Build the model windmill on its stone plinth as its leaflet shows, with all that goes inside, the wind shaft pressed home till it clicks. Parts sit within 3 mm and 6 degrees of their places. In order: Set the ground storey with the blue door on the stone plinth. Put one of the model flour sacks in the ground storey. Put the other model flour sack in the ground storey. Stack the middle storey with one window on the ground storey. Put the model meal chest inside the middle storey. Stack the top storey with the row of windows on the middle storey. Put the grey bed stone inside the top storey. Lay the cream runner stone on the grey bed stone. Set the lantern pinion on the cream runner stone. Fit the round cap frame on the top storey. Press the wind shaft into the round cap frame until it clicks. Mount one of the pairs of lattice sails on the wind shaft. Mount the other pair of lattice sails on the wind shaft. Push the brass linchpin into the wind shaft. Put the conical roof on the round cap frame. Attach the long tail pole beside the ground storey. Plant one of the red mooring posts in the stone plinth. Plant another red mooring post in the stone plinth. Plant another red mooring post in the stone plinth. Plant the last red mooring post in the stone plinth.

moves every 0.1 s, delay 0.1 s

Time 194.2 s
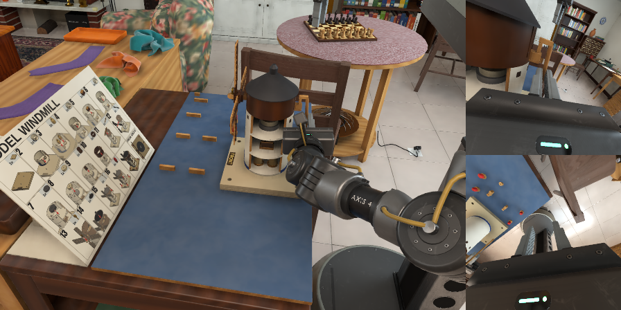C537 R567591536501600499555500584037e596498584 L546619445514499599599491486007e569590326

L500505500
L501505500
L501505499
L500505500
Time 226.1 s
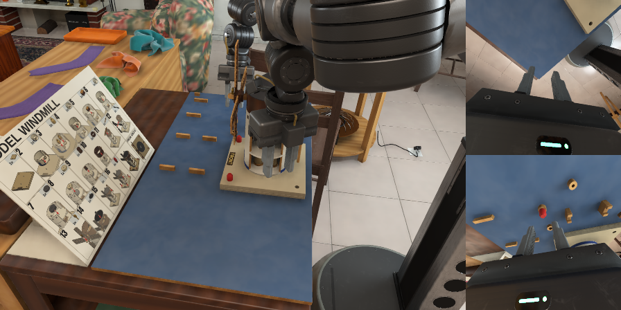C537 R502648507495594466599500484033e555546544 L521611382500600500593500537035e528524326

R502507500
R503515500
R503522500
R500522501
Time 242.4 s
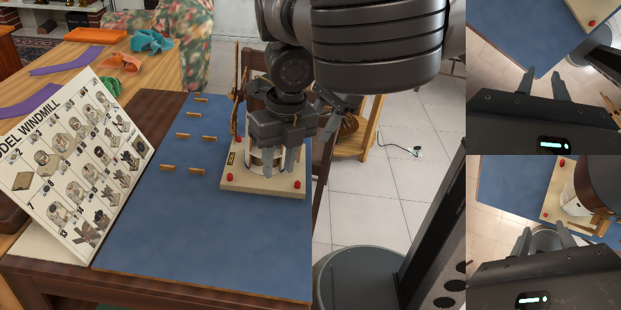C537 R548616425467594487464500593049e541524479 L521611382500600500593500537035e528524326

R501492501
hold
R500500500
hold
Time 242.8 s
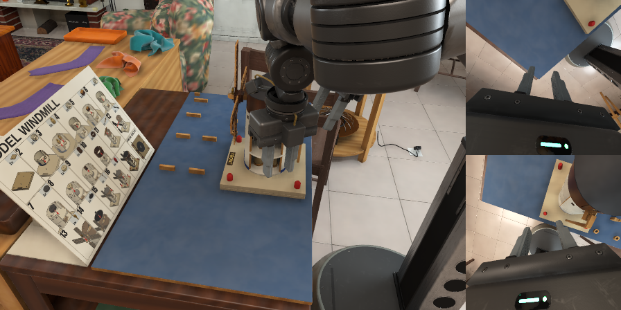C537 R549611425468594487464500593049e542518478 L521611382500600499593500537035e528524326

hold
R504493505
R509483511501500498500e501473501
R513473525501500496500e501459510
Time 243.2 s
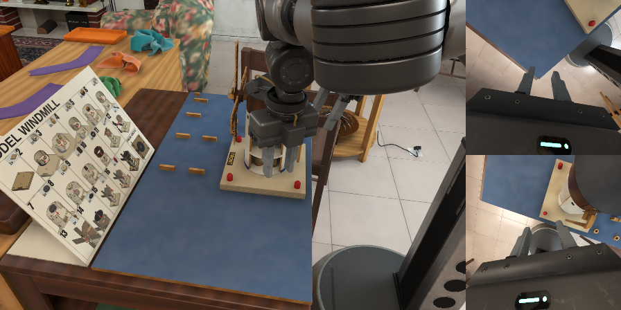C537 R550609426468594488464500593049e542514478 L521611382500600500593500537035e528524326

R514467541502500495500
R511467555503500493500
R506470562503500492500
R502477566504500491500
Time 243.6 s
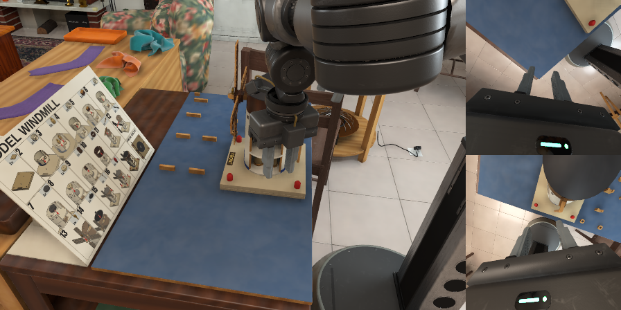C537 R555598439473596490464500593049e541502488 L522611381500600500593500537035e528524326

R502485568504500491500
R502494568504500491500
R503502568504500491500e517502578
R502512568504500491500e521511575
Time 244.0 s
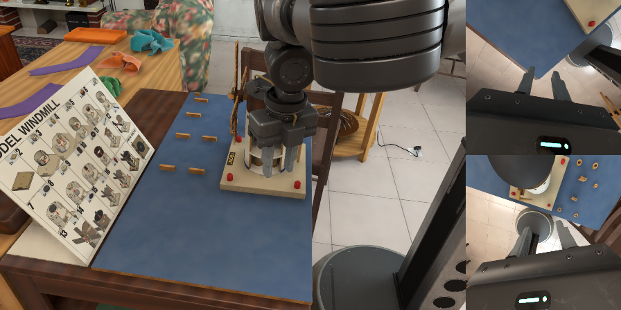C537 R557591469486599495464500593049e546496527 L521611382500600500593500537035e528524326

R502518567504500492500
R502521563503500493500
R502519557502500494500
R501513543502501496500
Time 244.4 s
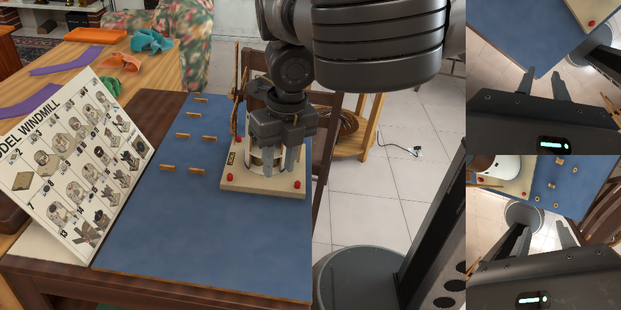C537 R558597492496600498464500593049e554502547 L521611382500600500593500537035e528524326

R501506527
R501501511
hold
R500500500
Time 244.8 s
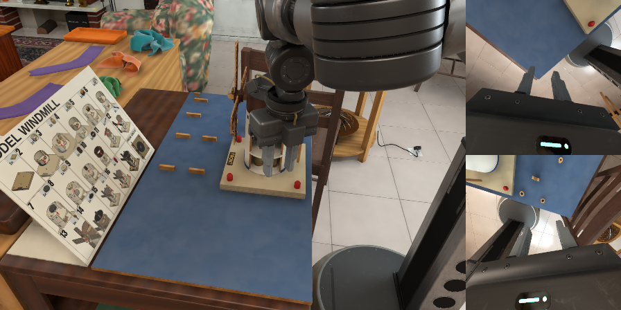C537 R558601505500600500465500594049e562506560 L521611382500600499593500537035e528524326

hold
hold
hold
hold
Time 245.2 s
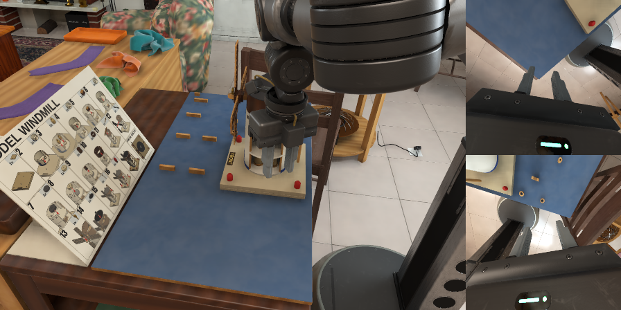C537 R558601505500600500465500594049e562506560 L521611382500600499593500537035e528524326

hold
hold
hold
hold
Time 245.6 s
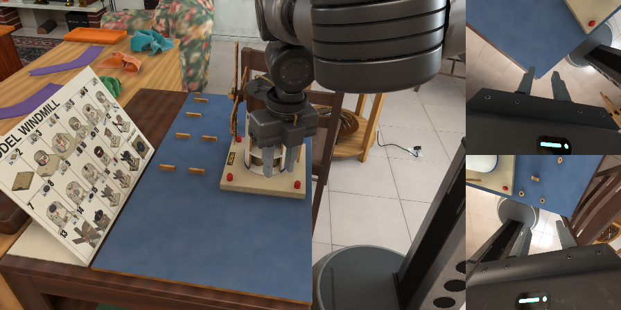C537 R558601505499600500465500594049e562506560 L521611382500600500593500537035e528524326

hold
hold
hold
hold
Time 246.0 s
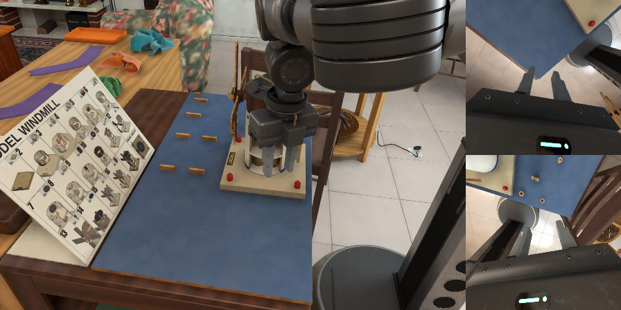C537 R558601505499600500465500594049e562506560 L521611382500600500593500537035e528524326

hold
hold
hold
hold
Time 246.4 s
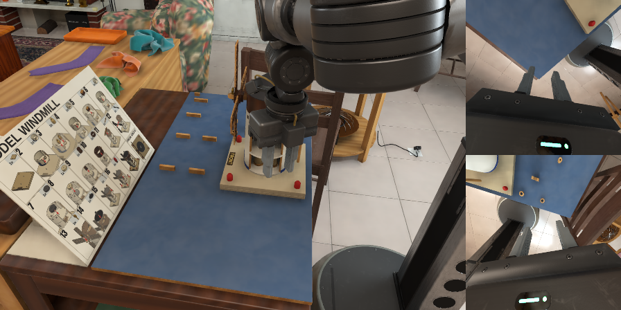C537 R558601505499600500465500594049e562506560 L521611382500600500593500537035e528524326

done
